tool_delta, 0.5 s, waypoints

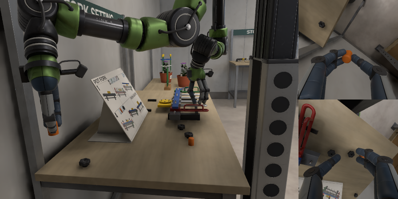R 203 251 955, 3 98 -22, 43 -21 -88, 35, tips 0 -27 145, 12 26 146, -12 26 147. L -220 165 471, -6 99 16, 36 17 -92, 11, tips 0 14 144, 12 -13 146, -12 -15 146. Base. Camera 396, -1 24 97, 100 4 0

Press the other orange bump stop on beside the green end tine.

R401582571502510481501t500499500i500501500m500500500 L499500501500500500489t500486494i500511496m500514495 B500500500
